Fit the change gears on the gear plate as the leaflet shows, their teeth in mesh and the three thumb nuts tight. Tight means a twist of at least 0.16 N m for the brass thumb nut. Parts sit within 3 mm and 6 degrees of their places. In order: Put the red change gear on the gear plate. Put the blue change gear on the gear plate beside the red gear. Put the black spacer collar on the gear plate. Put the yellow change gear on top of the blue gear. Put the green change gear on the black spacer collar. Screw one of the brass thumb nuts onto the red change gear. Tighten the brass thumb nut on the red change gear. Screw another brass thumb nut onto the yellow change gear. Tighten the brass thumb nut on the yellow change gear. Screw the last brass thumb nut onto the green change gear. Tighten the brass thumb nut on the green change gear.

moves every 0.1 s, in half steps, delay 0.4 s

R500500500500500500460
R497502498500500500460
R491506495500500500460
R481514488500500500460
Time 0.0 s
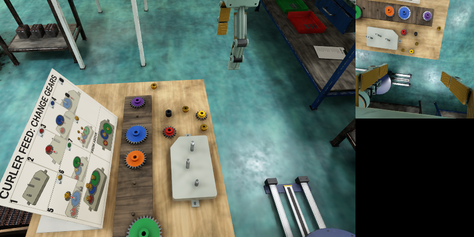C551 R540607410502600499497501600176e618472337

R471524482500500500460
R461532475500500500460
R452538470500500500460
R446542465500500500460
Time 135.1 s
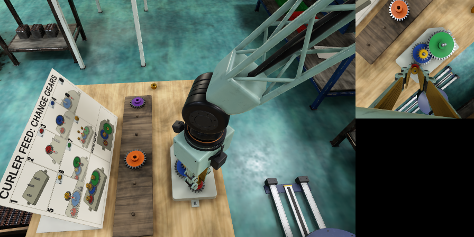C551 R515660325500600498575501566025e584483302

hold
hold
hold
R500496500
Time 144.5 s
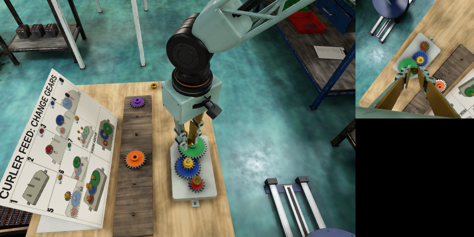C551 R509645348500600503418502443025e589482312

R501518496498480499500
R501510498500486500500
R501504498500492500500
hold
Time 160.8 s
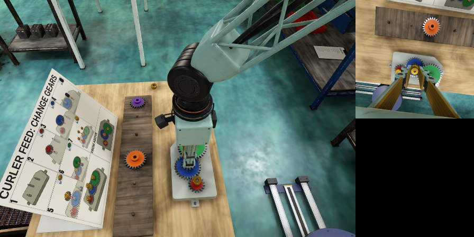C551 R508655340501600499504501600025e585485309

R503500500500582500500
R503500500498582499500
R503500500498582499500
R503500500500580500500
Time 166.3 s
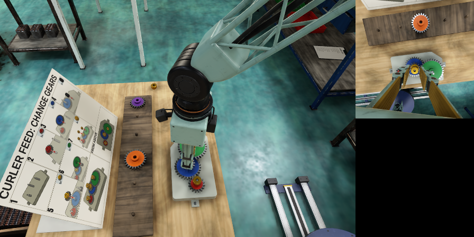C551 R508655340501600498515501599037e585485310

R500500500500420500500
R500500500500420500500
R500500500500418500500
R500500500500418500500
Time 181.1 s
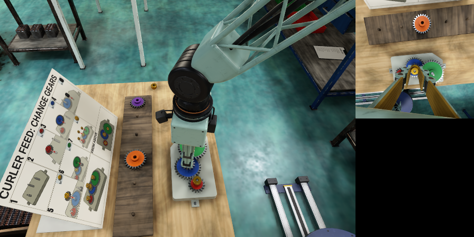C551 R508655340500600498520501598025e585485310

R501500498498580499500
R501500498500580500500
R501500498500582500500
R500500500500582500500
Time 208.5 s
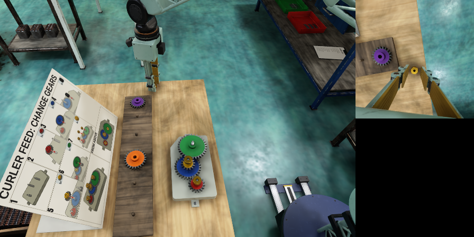C551 R473671443502600499526501596042e563534388

hold
hold
hold
R500498500499500502500
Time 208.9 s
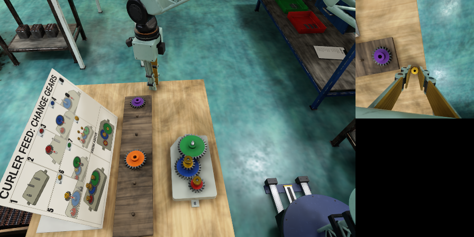C551 R473671443502600499526501596025e563534388

R500494500
R500488500499492502500
R498482499500482500500
R498476499500474500500
R498470499500466500500
R500464500500464500500
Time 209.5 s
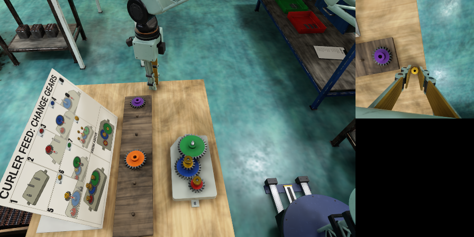C551 R473671443501600498526502596025e564533388

R500458500500462500500
R501454498501462498500
R501452498500462497500
R500448500498464499500
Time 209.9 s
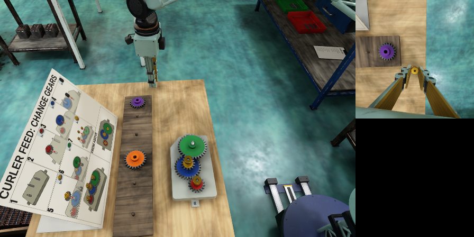C551 R473666442501600498507502600025e565530388

R502444497498464499500
R510450485500462500500
R516460470500462500500
R524476453501464498500
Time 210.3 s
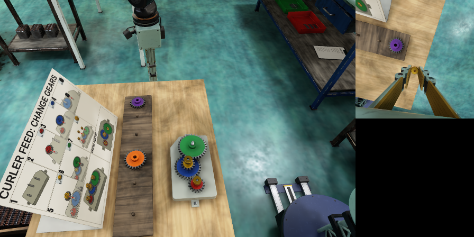C551 R473656442501600499479501598025e566525386

R529490441500464497500
R531500435500462497500
R532498436497462498500
R532496434497462498500
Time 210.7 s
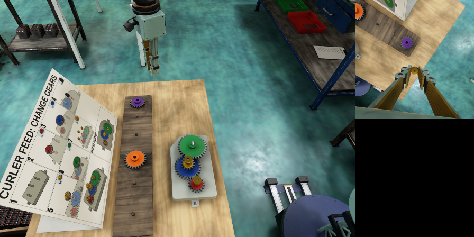C551 R474647440501600500455501589025e570517383

R533498432498462496500
R532498431500464497500
R530498432498464499500
R532498431497462498500
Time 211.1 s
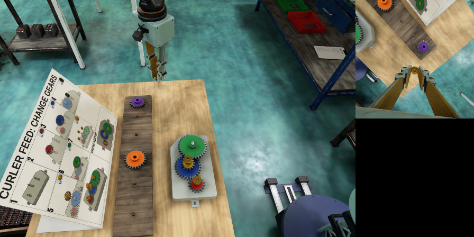C551 R480645427501600501432500573025e573505375

R533498432497462498500
R532500431497462498500
R532498431497462498500
R530498432498464496500
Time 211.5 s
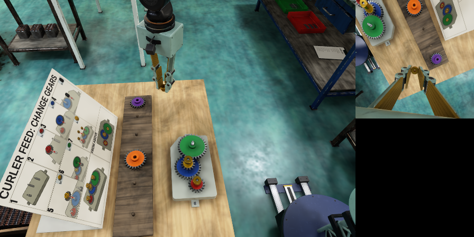C551 R487645412501600502414500551025e577495367

R531500435500464497500
R531500438498462499500
R531500438497462498500
R529500441497464498500
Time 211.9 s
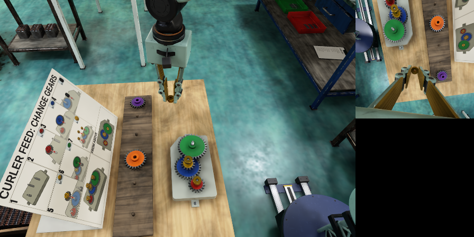C551 R495645395501600502402500520025e581487359

R526500444497462498500
R525498446498462499500
R524500447498464499500
R522500449498462499500
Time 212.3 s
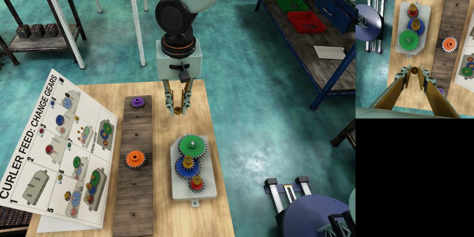C551 R502645382500600503400501491025e584480351

R520498455498462499500
R521500460498464499500
R518504464497462498500
R515508471500462497500
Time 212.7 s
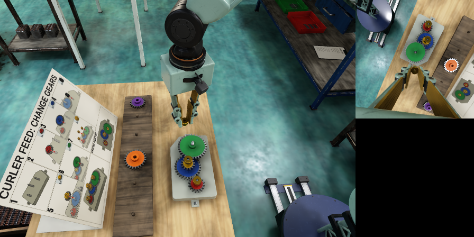C551 R507645370500600503407501464025e586476344

R510512477498462499500
R507516485498464499500
R503516492498464499500
R501514496498470499500
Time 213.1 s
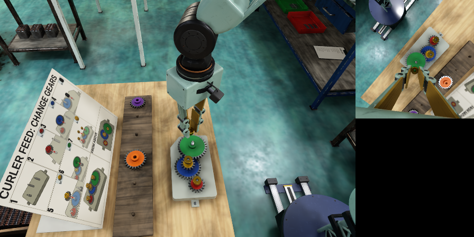C551 R512645361500600503421501438025e588473339

R501510498500480500500
R500504500499490502500
hold
hold
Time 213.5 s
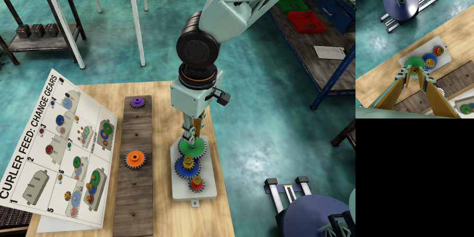C551 R513648357500600502442502419025e587474338

R500500500
hold
hold
hold
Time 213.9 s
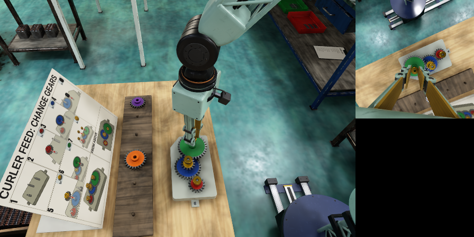C551 R513650357499600502450501413025e586475338

R500500500502498501500
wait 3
R503500500
R503502500
R502504501
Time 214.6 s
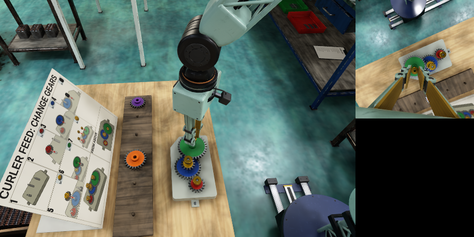C551 R513650357499600502451501413025e586474338

R500504500
R500504500
R500504500
R500504500
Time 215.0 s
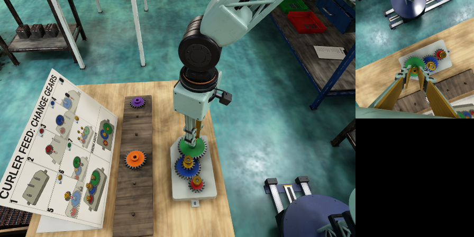C551 R513650357499600502451501413025e586474338

R500506500
R500506500
R500506500
R500506500
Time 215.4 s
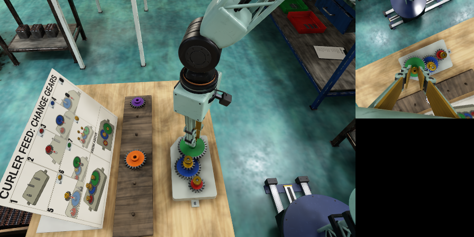C551 R514651357499600502451501413025e586475338

R500506500
R500506500
R500504500
R500504500
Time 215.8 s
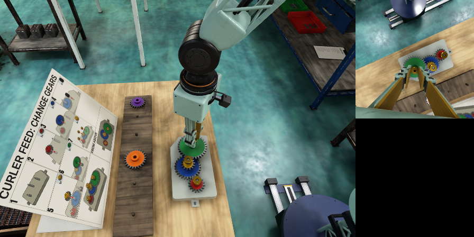C551 R514652357499600502451501413025e585476338

hold
R500502500
hold
hold
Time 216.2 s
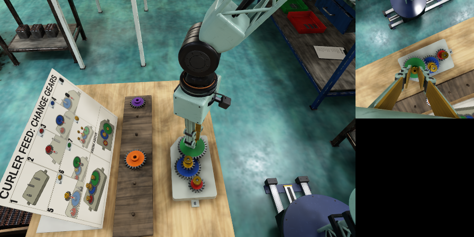C551 R513654357499600502451501413025e584476339

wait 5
R500502500500522500500
R500502500500546500500
R500502500500564500500
R500502500500576500500
R500502500500582500500
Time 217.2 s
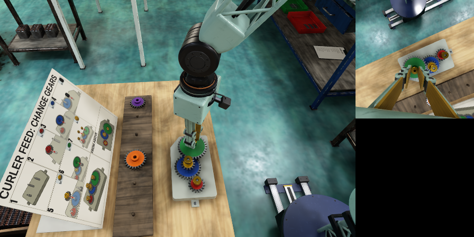C551 R513654357499600502449501414025e584476339

R500502500500584500500
R500502500498582499500
R500502500498582499500
R500502500500582500500
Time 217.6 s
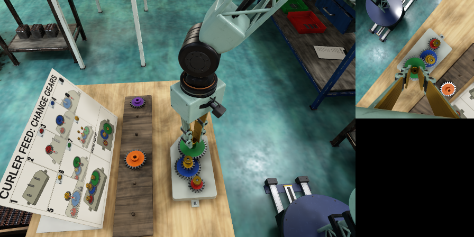C551 R513654357500600502418501443025e584476338

R501502498500582500500
R501502498500582500500
R501502498500582500500
R500502500500582500500
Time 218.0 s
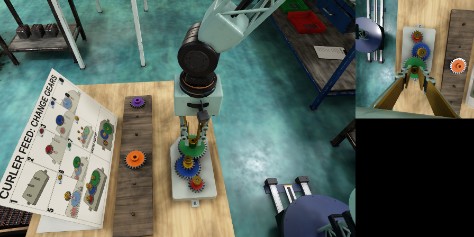C551 R513654357501600501400501510025e584477339

R500502500499580502500
R500504500499580502500
R500504500500582500500
R500504500500582500500
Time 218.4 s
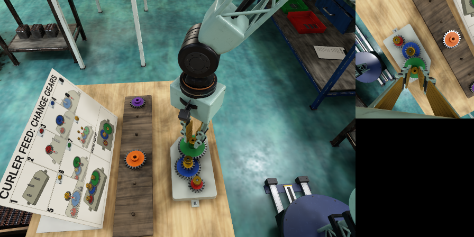C551 R513654357502600501425501566025e584477338

R500504500500582500500
R500504500499582502500
R500502500500582500500
R500502500500580500500
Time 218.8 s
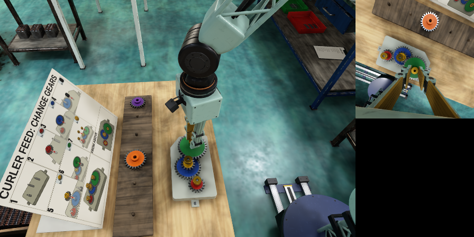C551 R513654357502600500470501595025e584477338

R500502500498580499500
R500502500499582502500
R500502500500582500500
R500502500500580500500
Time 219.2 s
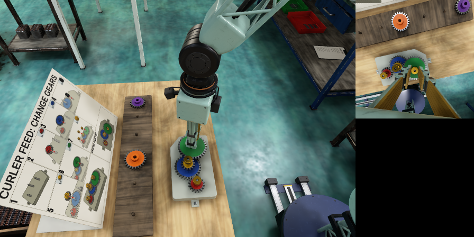C551 R512654357501600499538501592025e584476338

R500502500497582500500
R500502500499582502500
R500502500500582500500
R500502500500582500500
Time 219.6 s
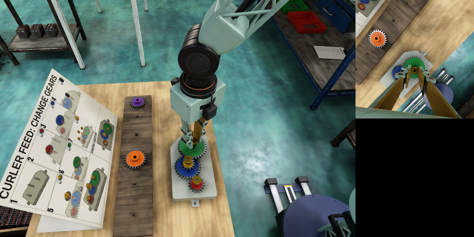C551 R512654357500600499581501559025e584477338

R502502501499582502500
R502502501499582502500
R502504501500580500500
R500504500501580498500
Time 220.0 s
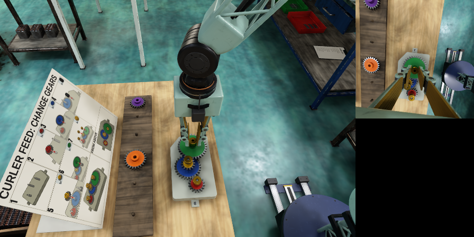C551 R512654357499600499600501493025e584477338

R500504500500582500500
R500504500500582500500
R502504501500582500500
R502504501500580500500
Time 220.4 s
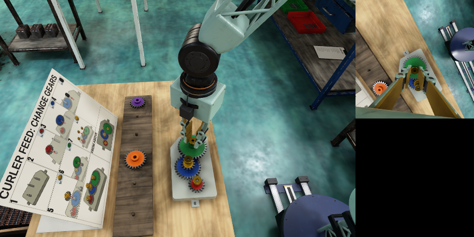C551 R513654358497600500578502437025e584477339

R502502501500568500500
R500502500500552500500
R500502500500530500500
hold
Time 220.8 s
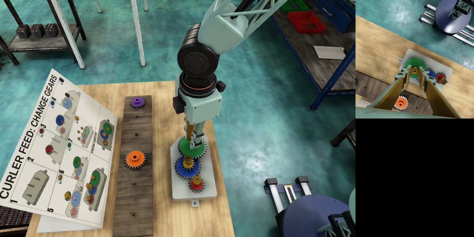C551 R513654358498600501533502406025e584477338

hold
hold
hold
hold
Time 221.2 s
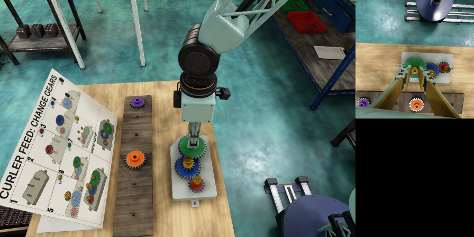C551 R513654358498600502493502400025e584477338

hold
hold
R500504500500500500515
R500504500500500500512
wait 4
R500498500
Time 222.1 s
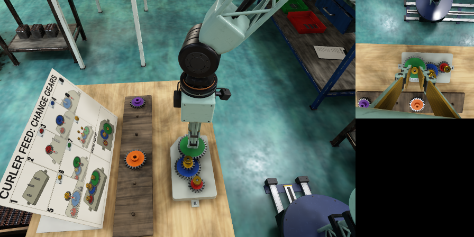C551 R513654358498600502493502400025e584477338

hold
hold
hold
R500500500500478500500
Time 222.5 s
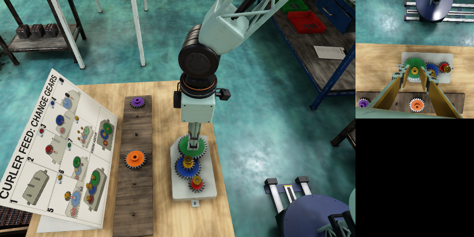C551 R513655358498600502493502400037e584477339

R500500500500454500500
R500500500500436500500
R500500500500424500500
R500500500501418498500
R500500500501420498500
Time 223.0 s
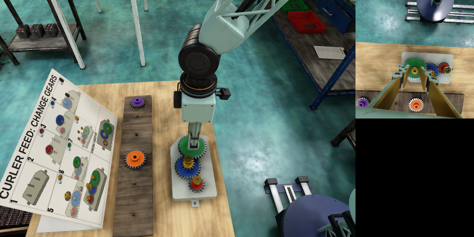C551 R513654358498600502495502400037e584477339

R500500500500420500500
R500500500500418500500
R500500500500418500500
R500500500500420500500
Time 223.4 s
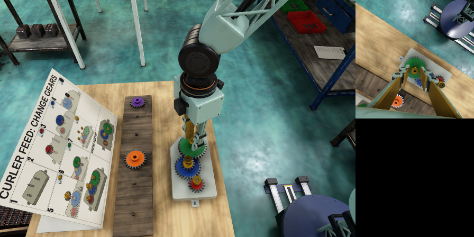C551 R513654358497600501545502411037e584477339

R500500500500420500500
R500500500500418500500
R500502500500418500500
R500500500500418500500
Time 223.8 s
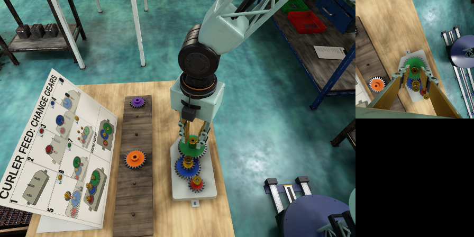C551 R513655358498600500592502461037e584477338

R500500500501418498500
R500500500501420498500
R500500500500420500500
R500500500500420500500
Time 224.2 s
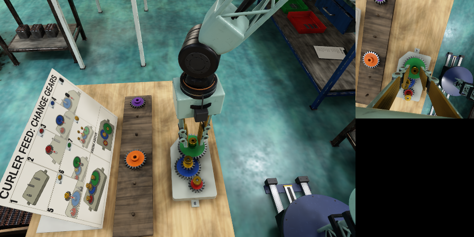C551 R512655357498600498599502514037e584477339

R500500500500418500500
R500500500500418500500
R500500500500418500500
R500500500500420500500
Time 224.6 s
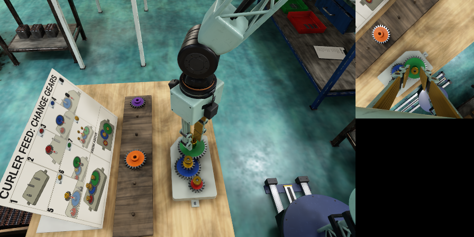C551 R512655357500600498573501569037e584477339

R500500500500420500500
R500500500500418500500
R500500500500418500500
R500500500500420500500
